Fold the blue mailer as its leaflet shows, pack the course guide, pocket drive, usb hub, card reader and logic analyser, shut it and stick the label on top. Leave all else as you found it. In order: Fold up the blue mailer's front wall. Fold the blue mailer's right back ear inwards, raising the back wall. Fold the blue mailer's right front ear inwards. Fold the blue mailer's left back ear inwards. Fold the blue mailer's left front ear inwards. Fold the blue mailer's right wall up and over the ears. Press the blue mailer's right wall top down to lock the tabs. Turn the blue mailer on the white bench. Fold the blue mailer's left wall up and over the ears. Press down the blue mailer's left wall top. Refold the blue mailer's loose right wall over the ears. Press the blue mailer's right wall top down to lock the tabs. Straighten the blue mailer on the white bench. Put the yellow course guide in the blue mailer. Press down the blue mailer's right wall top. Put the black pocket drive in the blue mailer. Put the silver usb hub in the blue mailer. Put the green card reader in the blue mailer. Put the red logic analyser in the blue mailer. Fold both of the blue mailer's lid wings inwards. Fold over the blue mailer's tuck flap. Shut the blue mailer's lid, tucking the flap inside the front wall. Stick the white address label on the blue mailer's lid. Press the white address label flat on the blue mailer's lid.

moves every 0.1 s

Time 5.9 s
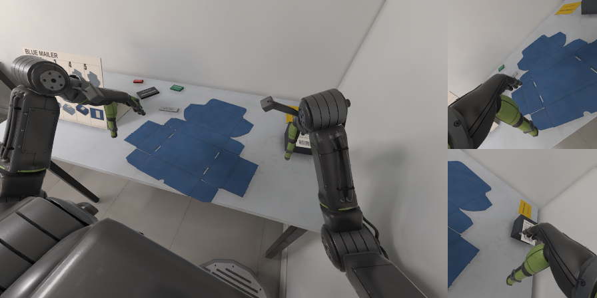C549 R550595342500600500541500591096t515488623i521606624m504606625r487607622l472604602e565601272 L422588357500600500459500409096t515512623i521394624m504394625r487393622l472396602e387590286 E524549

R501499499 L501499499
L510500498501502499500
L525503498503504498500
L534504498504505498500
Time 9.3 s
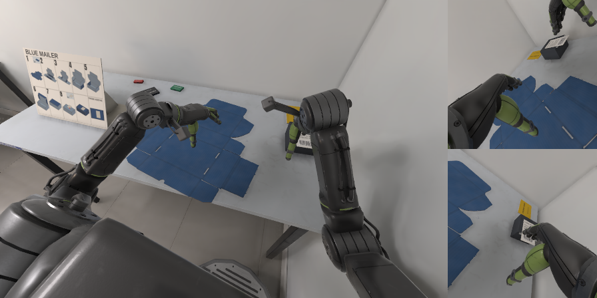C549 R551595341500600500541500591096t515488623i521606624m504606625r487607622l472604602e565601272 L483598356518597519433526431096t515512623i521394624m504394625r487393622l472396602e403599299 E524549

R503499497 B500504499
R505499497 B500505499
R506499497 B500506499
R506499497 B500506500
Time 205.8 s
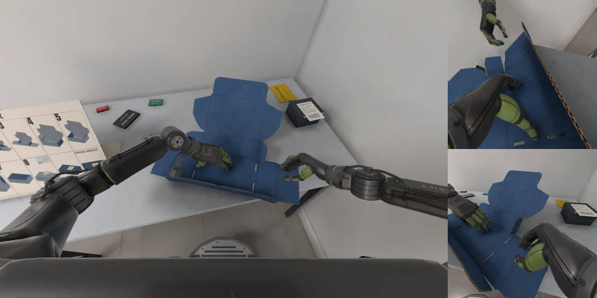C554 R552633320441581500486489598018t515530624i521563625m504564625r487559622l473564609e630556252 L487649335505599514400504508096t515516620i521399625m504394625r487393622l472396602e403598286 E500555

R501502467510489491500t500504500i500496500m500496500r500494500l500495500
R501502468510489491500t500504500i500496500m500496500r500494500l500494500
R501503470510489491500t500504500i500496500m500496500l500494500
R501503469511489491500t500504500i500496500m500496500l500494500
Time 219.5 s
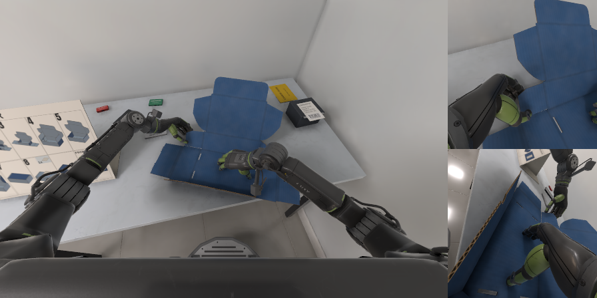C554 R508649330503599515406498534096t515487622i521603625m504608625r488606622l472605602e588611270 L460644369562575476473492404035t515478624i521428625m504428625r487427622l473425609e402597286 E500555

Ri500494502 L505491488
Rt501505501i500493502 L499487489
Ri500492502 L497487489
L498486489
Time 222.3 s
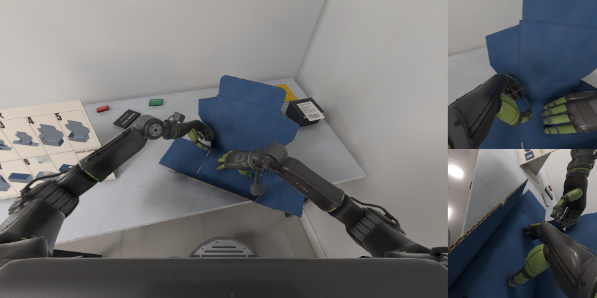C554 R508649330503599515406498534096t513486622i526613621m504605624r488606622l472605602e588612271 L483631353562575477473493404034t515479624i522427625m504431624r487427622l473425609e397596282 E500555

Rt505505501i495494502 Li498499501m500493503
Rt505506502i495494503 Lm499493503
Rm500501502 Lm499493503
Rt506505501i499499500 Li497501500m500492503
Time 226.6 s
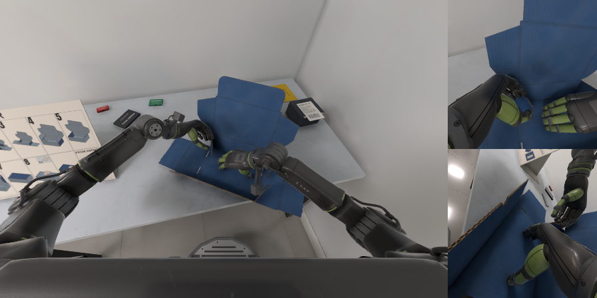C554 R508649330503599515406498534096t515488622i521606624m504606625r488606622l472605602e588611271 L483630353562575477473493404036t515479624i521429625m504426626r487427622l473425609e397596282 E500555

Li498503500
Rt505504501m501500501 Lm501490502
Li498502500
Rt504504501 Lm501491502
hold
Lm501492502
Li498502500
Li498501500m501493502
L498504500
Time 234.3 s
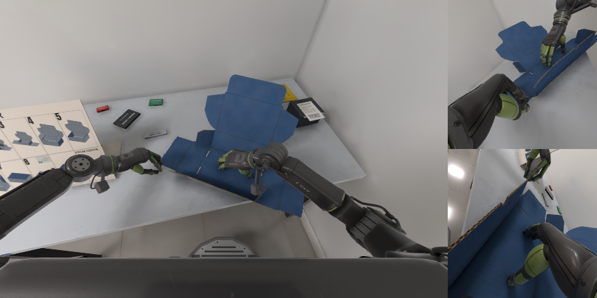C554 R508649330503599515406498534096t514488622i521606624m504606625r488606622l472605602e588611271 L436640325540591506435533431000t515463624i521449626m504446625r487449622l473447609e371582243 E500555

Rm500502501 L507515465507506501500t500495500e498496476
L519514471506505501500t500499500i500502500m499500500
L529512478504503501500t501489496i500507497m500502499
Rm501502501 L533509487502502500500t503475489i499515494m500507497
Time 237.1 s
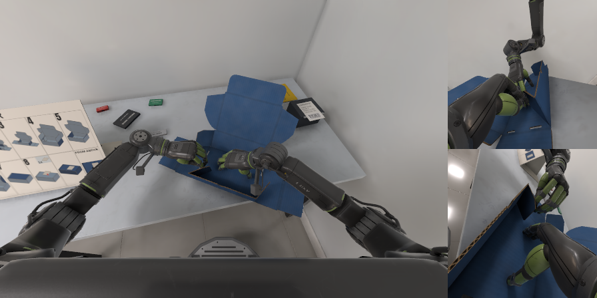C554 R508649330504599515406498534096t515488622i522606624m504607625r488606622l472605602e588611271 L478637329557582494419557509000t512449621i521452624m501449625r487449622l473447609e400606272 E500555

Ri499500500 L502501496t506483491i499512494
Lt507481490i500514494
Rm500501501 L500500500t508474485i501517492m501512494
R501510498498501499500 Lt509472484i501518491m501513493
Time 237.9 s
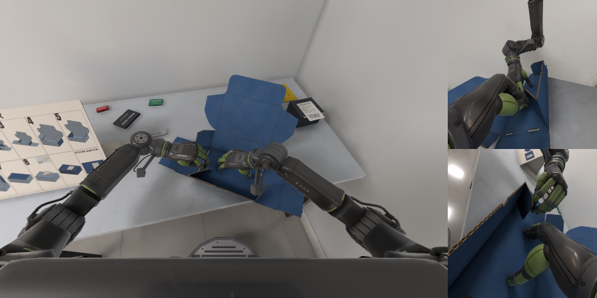C554 R508649330503599515406498534096t515488622i521606624m504607625r488606622l472605602e588611271 L478638329557582494419557509000t513449621i522454624m503448626r487449622l473447609e400606271 E500555

Rm500501501 Lt507476485i497514492m502511494
Ri500501501 Lt507475485m502512494
Lt508473483i499516491m503513493
hold
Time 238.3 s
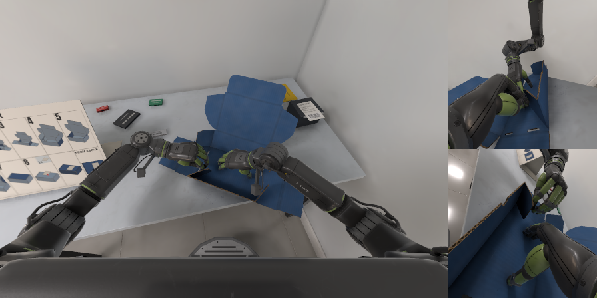C554 R508649330503599515406498534096t515488622i521606624m504606626r488606622l472605602e588611271 L478638329557582494419557509000t513449621i521455623m504447626r487449622l473447609e400606271 E500555

Lt508472482i498516491
hold
Rm500501500
hold
hold
hold
hold
hold
Rm500500501
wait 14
Rm499500502
hold
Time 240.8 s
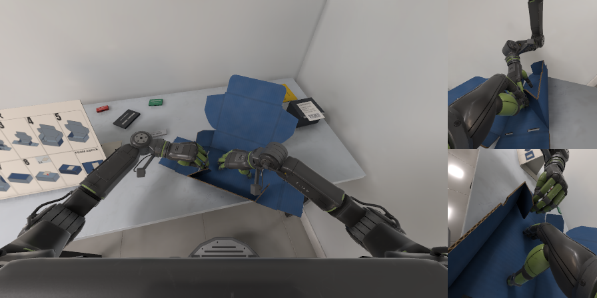C554 R508649330503599515406498534096t515488622i521606624m504607625r488606622l472605602e588611271 L478638329557582494419557509000t513448620i521455623m509444627r487449622l473447609e400606271 E500555

hold
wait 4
Rm500500501
Rm500500501 L499500502
Rm500501500 L494501511
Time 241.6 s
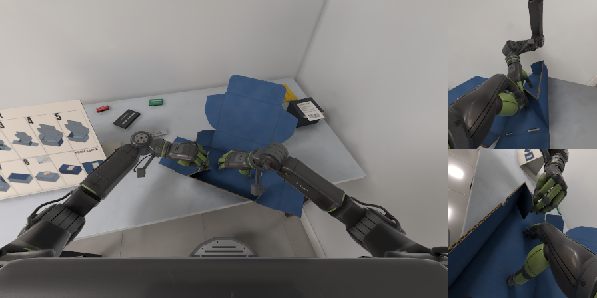C554 R508649330503599515406498534096t515488622i521606624m504606626r488606622l472605602e588611271 L478638329557582494419557509000t513448620i521455623m509444627r487449622l473447609e400606271 E500555

Rm500501500 L489501518
Rm500501500 L487500518
Rm500500501 L487499512
Rm500500501 L486498508
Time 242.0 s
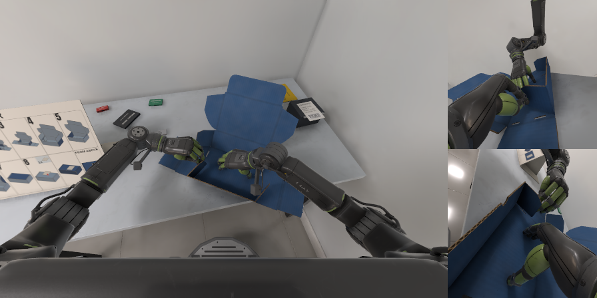C554 R508649330503599515406498534096t515488622i521606624m504607625r488606622l472605602e588611271 L473638335557582494419558509000t513448620i521455623m509444627r487449622l473447609e401605275 E500555

L486499505
L486500504
L487501502
L488501501499497501500e490495496
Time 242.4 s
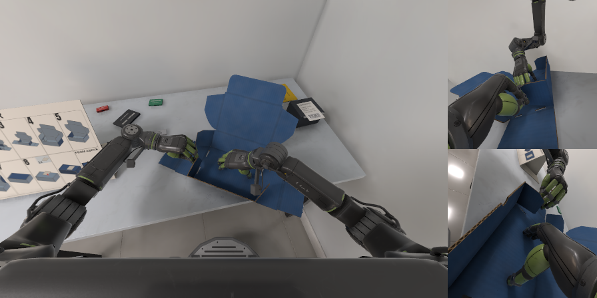C554 R508649330503599515406498534096t515488622i521606624m504606625r488606622l472605602e588611271 L467638337557582494419558509000t513448620i521455623m509444627r487449622l473447609e400604276 E500555

L488501500499493502500
L488501498498491503500
L487501497498490503500
L486502495498490503500
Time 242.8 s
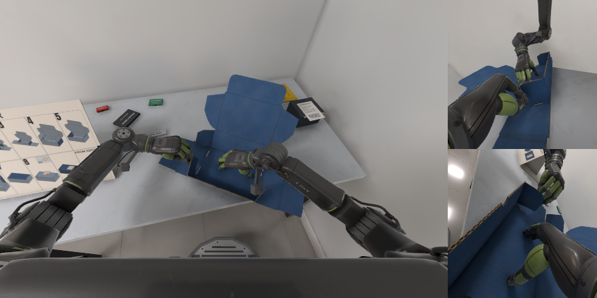C554 R508649330503599515406498534096t514488622i521606624m504606625r488606622l472605602e588611271 L462639336555584499416555498000t513448620i521455623m509444627r487449622l473447609e394602270 E500555

L485499494498490503500
L485486496501493506500
L488474497502495509500
L497472497500493511500
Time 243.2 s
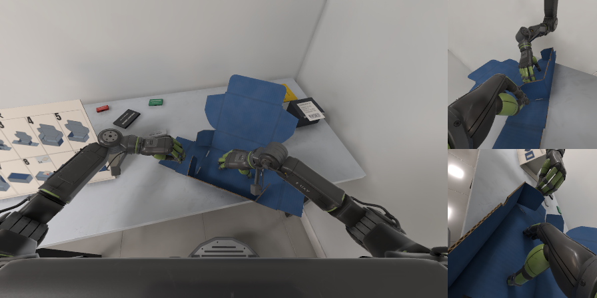C554 R508649330503599515406498534096t514488622i521606624m504606625r488606622l472605602e588611271 L456634335547588505412547488000t513448620i521455623m509444627r487449622l473447609e386597264 E500555

L505478496497491511500
L506487497497493507500
L503496499499497502500
hold
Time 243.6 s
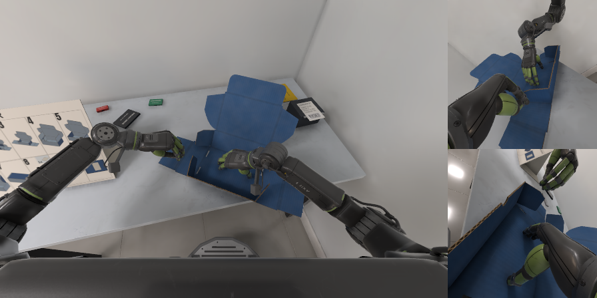C554 R508649330503599515406498534096t514488622i521606624m504606625r488606622l472605602e588611271 L457628333536593506410537479000t513448620i521455623m509444627r487449622l473447609e381592263 E500555

hold
hold
L500499500
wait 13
Rm501500502
hold
hold
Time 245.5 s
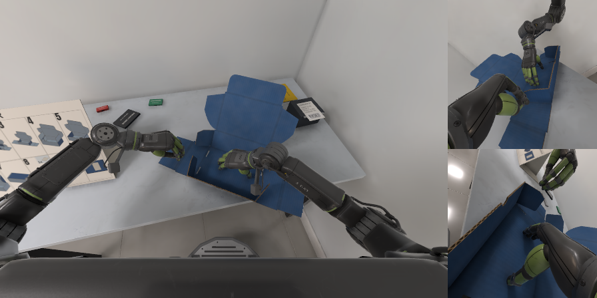C554 R508648330503599515406498535096t515488622i521606624m504606626r488606622l472605602e588611271 L457628333537593506410537479000t513448620i521455623m509444627r487449622l473447609e381592263 E500555

Rm500500501
hold
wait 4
R503493497m500501500 L502496499499498503500t507475484i498514493m496515492r500498501l499498500
R504475496 L504491498498495505500t503498499i500493502m496499498r499482504l497485502
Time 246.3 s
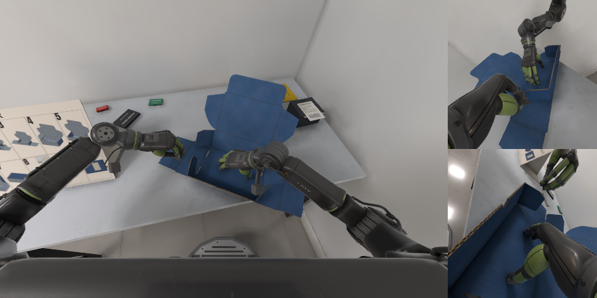C554 R509646329504599513406499535096t518491623i521606624m504607626r488606622l472605602e589611270 L457627333534594506409535476000t512448620i521455623m506444627r487447622l472446610e381591263 E500555

R506459498499502501500t500500501 L505488496497494506500t501538507i502462506m499472502r499458503l497462499
R509456495499502503500t498497500m500499499 L507488493497493507500t500560504i501448503m499452499r499456500l499460496
R512457492500503505500t497497500e509494500 L511489491497490508500t503557501i501456499r502470498l502469492
R514460490499503506500 L515491488495487508500t503532496i498474495r502484497l503485493
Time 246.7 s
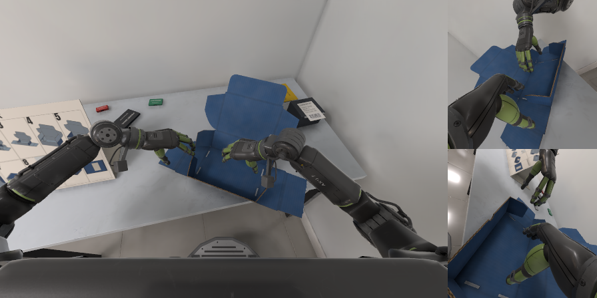C554 R513628327499599513408494538096t516488623i521606624m504606625r488606622l472605602e592608272 L461623330523597505410523463087t514504625i522405627m504399627r487400624l471401605e379587264 E500555

R523473485497501508500 L517493487494484508500t502513497m500492498r501491497l502492496
R532487481496498510500 L518495487494483507500
R537494478495497512500 L520496487494483507500m500498499
R538495477495497513500 L520497486494484507500
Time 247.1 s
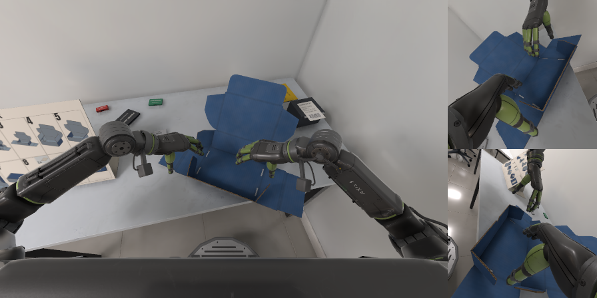C554 R525622319484598507409482537096t515488623i521606624m504606625r488606622l472605602e605603261 L468621325512599500420510441096t515512623i521396625m504394625r488393621l472397603e381587267 E500555

R538495477494497513500 L519496486495484507500
R538497477495497512500 L519496485495483506500
R537502477497497512500 L519497486494483506500
R536507478499498513500 L519499488493483507500
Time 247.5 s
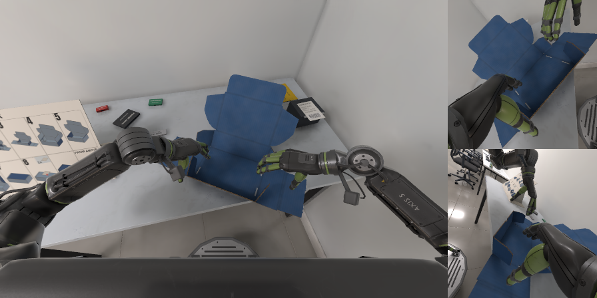C554 R540622309466594500412467534096t515488623i521606624m504606625r488606622l472605602e618592243 L475620319503600494437497423096t515512623i521396625m504394625r488393621l472397603e389594274 E500555

R534513479501499514500 L524504490493484507500
R534518479503500514500e493503453 L531510492492485506500
R534521479504501514500 L533515493492485505500
R535522479504500514500 L530518493492486505500
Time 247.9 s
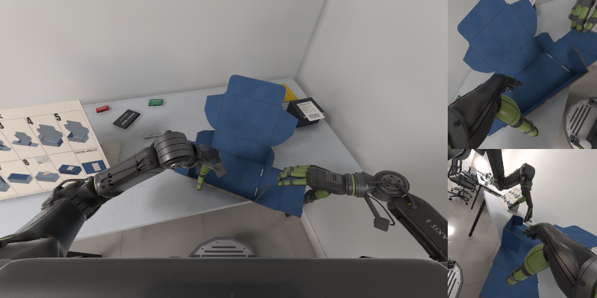C554 R555629301446584505421448532096t515488623i521606624m504606625r488606622l472605602e617591223 L488625315498598482457483411096t515512623i521396625m504394625r488393621l472397603e407602284 E500555

R535522479504500514500 L519526495495491503500
R532521479505501514500 L508533497498496501500
R523522480506505512500 L502538498499498500500e498509488
R515523482507509509500 L501536498499498500500
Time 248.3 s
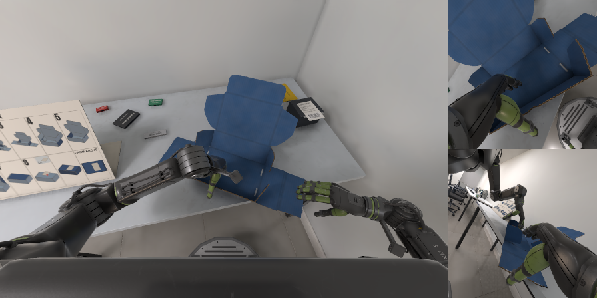C554 R567638293432572516435431531096t515488623i521606624m504606625r488606622l472605602e609597213 L492640314497597477464478410096t515512623i521396625m504394625r488393621l472397603e413607282 E500555

R511524483507512507500 L501525499
R510523484507514506500 L501513499
R509523485508515506500 L500507499
R509524486508514506500 L499507499
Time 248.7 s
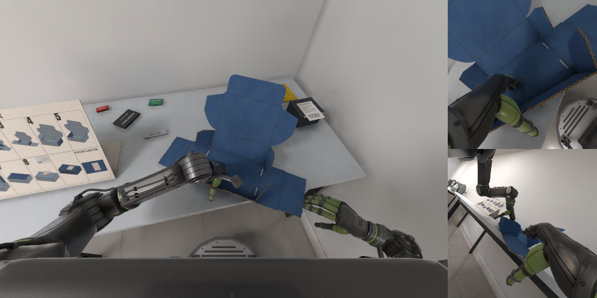C554 R572647288431561539449421534096t515488623i521606624m504606625r488606622l472605602e597603204 L492645315497598479464479409096t515512623i521396625m503395625r488393621l472397603e413609280 E500555

R509524487508514506500
R509525489508514506500e471517497 Lm501498501
R506528492507513506500
R503532496507510507500 Lm501497501
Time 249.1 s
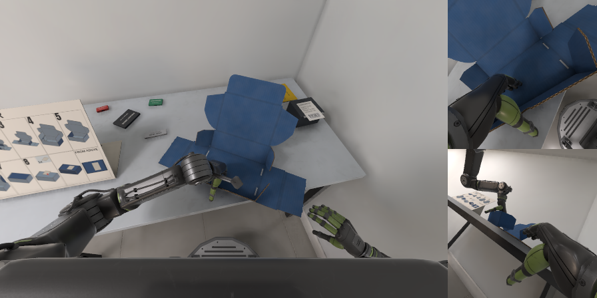C554 R576659284436549558464413533096t515488623i521606624m504606625r488606622l472605602e586610203 L493645315498598480464480409096t515513623i521396625m504395625r488393621l472397603e413609280 E500555

R497535502507507507500 Lt501499500m501497501
R493534507507504507500
R493522507504501504500 Lm501496501
R497508504501500501500
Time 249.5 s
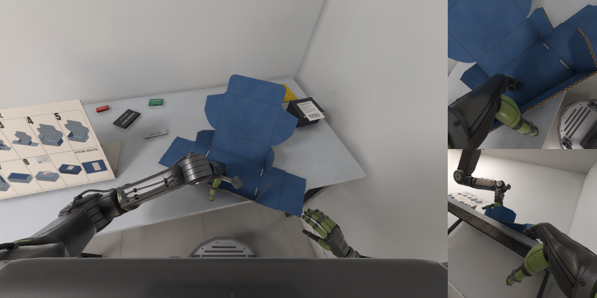C554 R574670286435538566473408527096t515488623i521606624m504606625r488606622l472605602e581618216 L493645315498598480464481409096t516512623i521396625m504396625r488393621l472397603e413609279 E500555

hold
Lm501494500
Lm501494500
Lm501494500
Lm501494500
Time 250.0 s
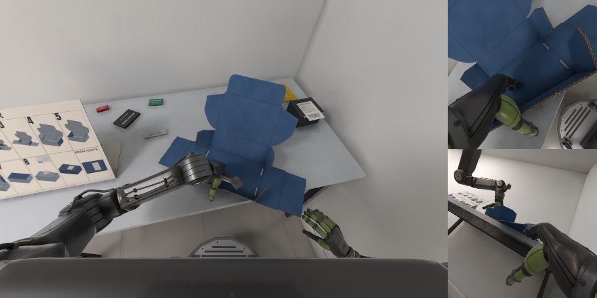C554 R574670286435539566473408527096t515488623i521606624m504606625r488606622l472605602e582618217 L493645315498598480464481409096t516512623i521396625m504395626r488393621l472397603e413609280 E500555

Lm501493500
hold
hold
Lm502492499
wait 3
Lm501492499
hold
Lm501491499
hold
R499499501
R494500505
R488500510501500501500
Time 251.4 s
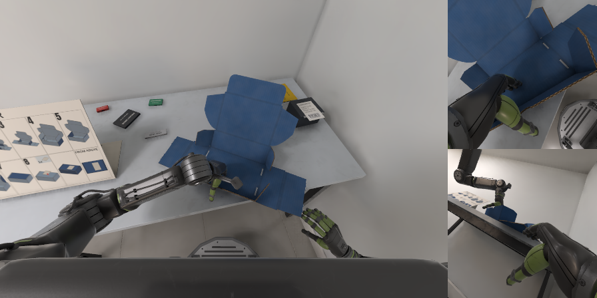C554 R572670287435539566473408527096t515488623i521606624m504606625r488606622l472605602e581618217 L492645315498598480464481409096t516512623i521396625m504394625r488393621l472397603e413610280 E500555

R484500513 Lm501490499
R482499514
R487498511
R494497506
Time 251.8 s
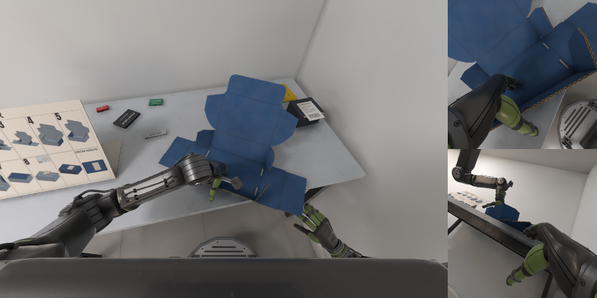C554 R567669292435537566474407526096t515488623i521606624m504606625r488606622l472605602e578620218 L493645315498598480464481409096t516512623i521396625m504394625r488393621l472397603e413609280 E500555

R500491502499499500500
R502483500499498499500
R502476501498497498500e503492482
R501471503498496498500
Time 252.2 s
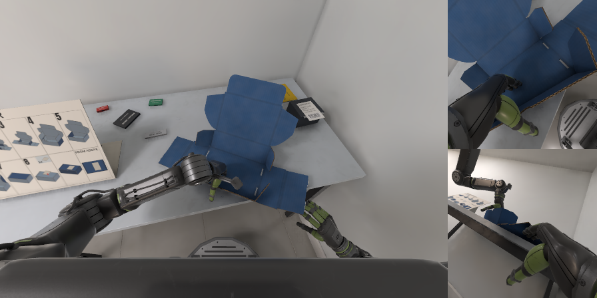C554 R567662292433540563471408527096t515488623i521606624m504606625r488606622l472605602e579618212 L493645315498598480464481409096t516512623i521396625m504393625r488393621l472397603e413610280 E500555

R498465505498496498500 Lm501490499
R494462507498496497500m500501500
R490462508497495497500 Lm501492500
R487465509497493497500m500502500 Lm501493500
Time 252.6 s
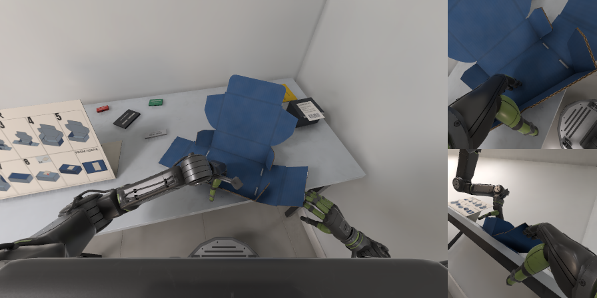C554 R564647294431546556464411529096t515488623i521605624m504605625r488606622l472605602e583612204 L493645315498598480464481409096t516512623i521396625m504391625r488393621l472397603e413610280 E500555

R484468510498493497500m500503500
R480470512498493497500m500501500e509494498 Lm501494499
R477472513497493496500i501502500
R474475514497493495500i501503499m500499500 Lm501494499
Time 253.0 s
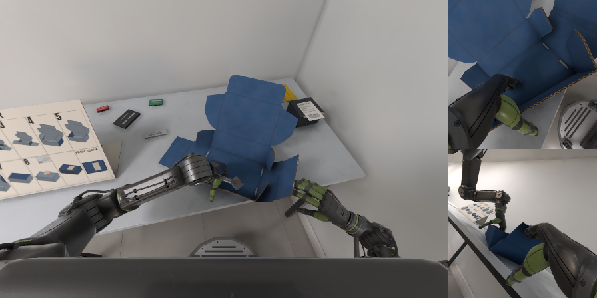C554 R555635299428552546456415528096t515488623i521604625m504607625r488606622l472605602e588609203 L493645315498598480464481409096t516512623i521396625m504392625r488393621l472397603e413610280 E500555

R473479514496493494500 Lm501495499
R473483514496494493500
R481489510497496495500
R492495505 Lm501496500
